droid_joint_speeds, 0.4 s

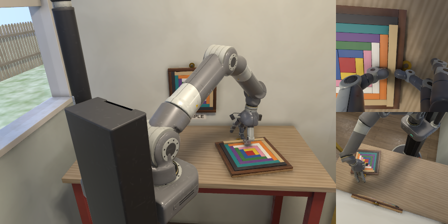R joints 2 57 2 72 -13 66 -69, 714 26 882, -8 11 -99, 68 73 3, 12, tips 0 -20 158, 30 106 171, 0 16 160, -30 105 171. Torso joints 806. Base. Camera -383 -481 1573, 66 63 -40, 67 -74 -6

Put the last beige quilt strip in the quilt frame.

[0.00, 0.00, 0.00, 0.00, 0.00, 0.00, 0.00, 0.93, 0.000, -0.006, 0.005, 0.000, 0.000, 0.000, 0.000, 0.009, 0.003, 0.000, 0.000, 0.000, 0.000, 0.000, 0.000, 0.000]
